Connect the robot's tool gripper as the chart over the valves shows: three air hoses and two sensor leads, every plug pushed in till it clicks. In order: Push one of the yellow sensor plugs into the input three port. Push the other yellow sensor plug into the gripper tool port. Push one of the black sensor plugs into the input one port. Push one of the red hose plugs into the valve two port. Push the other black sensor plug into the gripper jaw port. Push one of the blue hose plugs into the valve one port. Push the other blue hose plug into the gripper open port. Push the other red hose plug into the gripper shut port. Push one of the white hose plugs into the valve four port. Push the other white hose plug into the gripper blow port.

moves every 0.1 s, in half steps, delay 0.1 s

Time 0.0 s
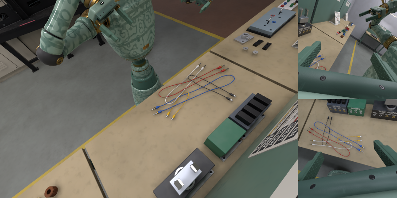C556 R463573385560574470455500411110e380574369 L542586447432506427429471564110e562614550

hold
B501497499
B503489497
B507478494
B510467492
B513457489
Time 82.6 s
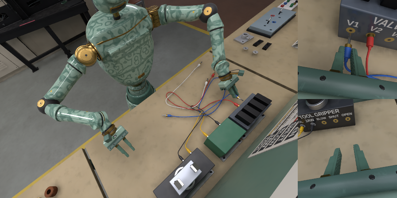C556 R449665285555564446430500428028e351621337 L602688362544570444421500439014e565598443

L513500489e496508490
L513498485e495508486
L515500485e493508484
L515500485e493510484
L517500483
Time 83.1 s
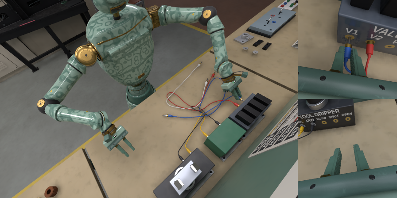C556 R449665286555564446430500428028e351621337 L605688358544570444421500439014e564600440

L517500483
L517500481
L521500479
L519500479
L513498487
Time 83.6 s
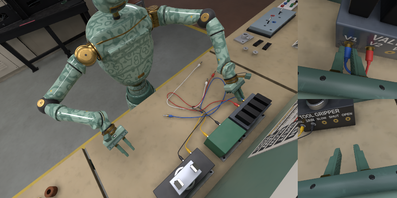C556 R449665286555564446430500428028e351621337 L607688355543571444421500439014e561601435

hold
hold
hold
L506500496
L500500502e513512527
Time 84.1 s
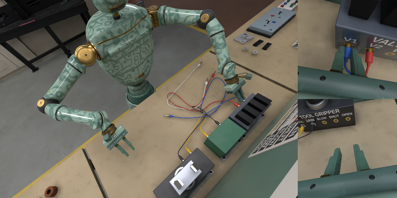C556 R449665286555564446430500428028e351621337 L608688355543571445421500439014e561602435

L498498504
hold
hold
hold
L498498502500502500514
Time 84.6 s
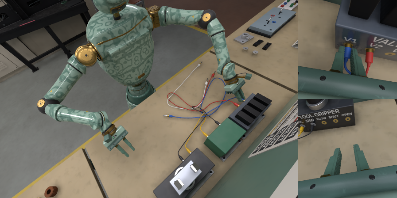C556 R449665285555564446430500428028e351621337 L608688355544570444421500438014e563603438

hold
hold
hold
L500496502
L489484512498506500500
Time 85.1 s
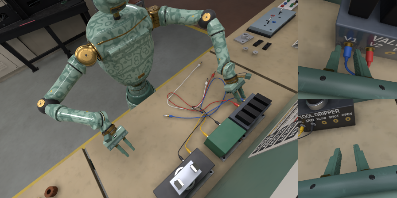C556 R449665286555564446430500428028e351621337 L608688355543570444421500439028e563603438

L477470521498514498500e523490559
L465460522496522496500e527492573
L457460518492528496500
L449466510490534496500
L444474501490536498500
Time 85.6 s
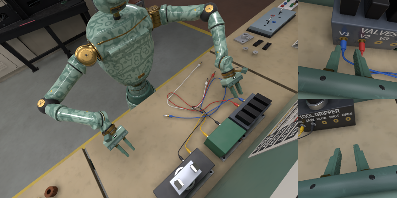C556 R450665286555564447430500428028e351621337 L601680359536567436413501451028e568601452

L440484495488536497500
L438490489486536497500
L439494485486534497500
L439496483488534497500
L437498485488536499500
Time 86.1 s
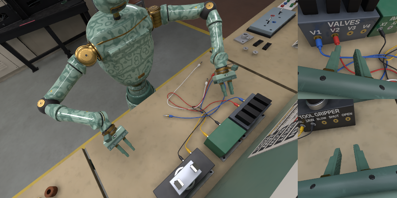C556 R449665286555564447430500428028e351621337 L585676358515559420402500482028e570604462

L437498485488536499500
L439498485488536501500
L437498485490536502500
L437500487492536502500
L437500487494536502500
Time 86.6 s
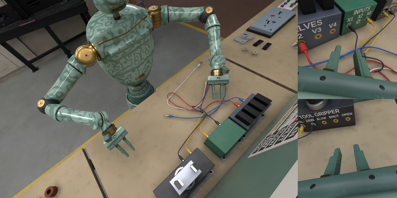C556 R449665286555564446430500428028e351621337 L568675353487550414401500515028e570610462

L437498487496536502500
L438498489500536500500
L438500489502538500500e490486451
L438500489502538500500e488488449
L438500491502536498500e486488449
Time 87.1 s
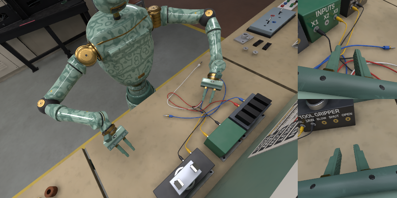C556 R449665286555564446430500428028e351621337 L551676350458548423412500547028e568609453

L440502491504536496500
L442502491506536494500
L442502493508536494500
L442502493508534492500
L442504493506534492500e474498453
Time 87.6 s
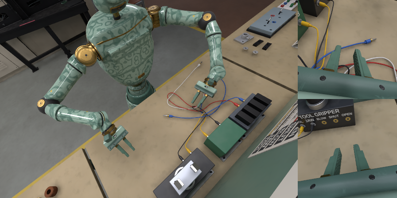C556 R449665286555564446430500428028e351621337 L536676348438552441431500572028e563606439

L442504493504536492500e472506455
L446508495506534490500e470510451
L450514496504534490500e466514450
L452518496504534492500e464524454
L460522498502532494500e462524454
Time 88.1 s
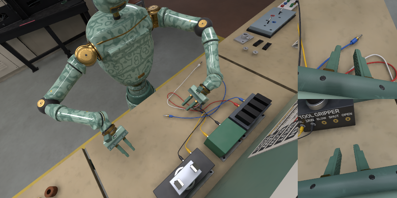C556 R449665286555564446430500428028e351621337 L520678346427561469461500592028e555608426

L468524499502526496500e462520460
L478520499500520496500
L484518501500516498500
L492510502
hold
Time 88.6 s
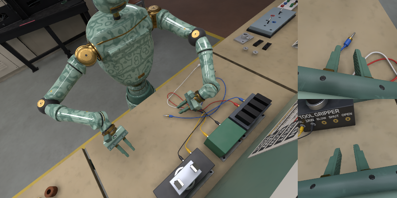C556 R449665286555564446430500428028e351621337 L512684346424564487483500599028e546614416

hold
hold
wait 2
L500496502
hold
L500498500
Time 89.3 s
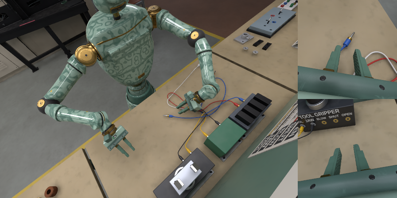C556 R449665286555564446430500428028e351621337 L512685346424564487484500599028e546614416

hold
hold
L484510499500500500505
L470520497
L458528494500498498500
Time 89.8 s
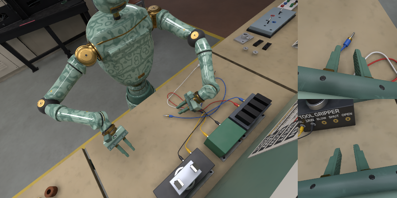C556 R449665286555564446430500428028e351621337 L511685346424564487483500599033e545615416

L454534494500496498500
L458538494
L466536494
L476530497
L486522499
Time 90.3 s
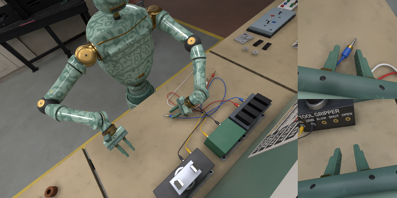C556 R449665286555564446430500428028e351621337 L501694344425564486482500598033e541621413

L494512500
hold
hold
L500498500500498500467
hold
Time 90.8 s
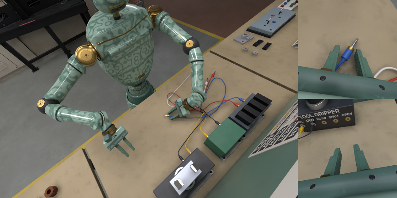C556 R449665286555564446430500428028e351621337 L498698344425564486482500598033e539623412

L500500502500500500500
L500500502
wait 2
L500476502
L500450500
L500428500
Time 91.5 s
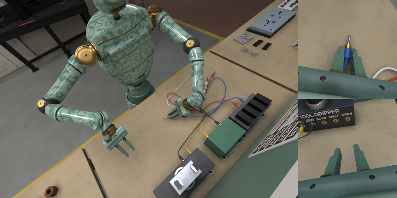C556 R449665285555564447430500428028e351621337 L498696344425564486481500598014e540622413

L498422502e522438507
L498428502e516442505
L500442500
L500466500
hold
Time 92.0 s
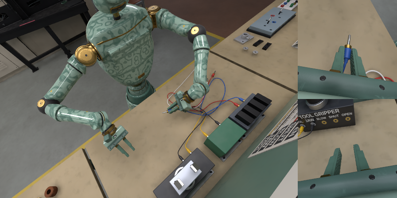C556 R449665286555564447430500428028e351621337 L498678344425565486481500598014e545607415

L498498502
hold
B500500499
B501495492
B502485479
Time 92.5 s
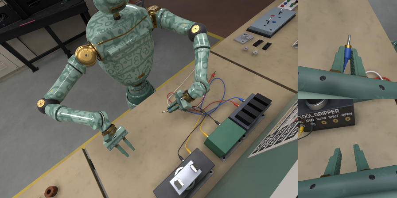C556 R449665285555564446430500429028e351621337 L498676344425564486482500598014e546606415

B503475464
B503467451
B503460440
B504455433
L498498500 B504453430
